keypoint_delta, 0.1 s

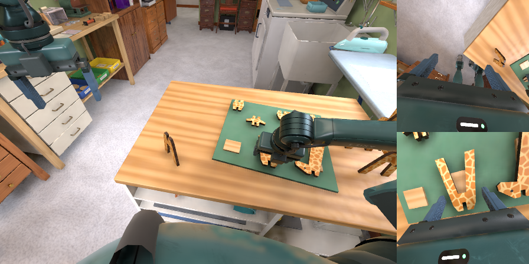R 233 459 342, 12 93 36, 95 0 -31, 85. L -299 238 341, 0 100 0, 97 0 26, 110. Base. Camera 1334, 0 72 70, 100 0 0

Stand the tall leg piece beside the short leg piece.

R499506499500500501500501501 L500500500 B500500500
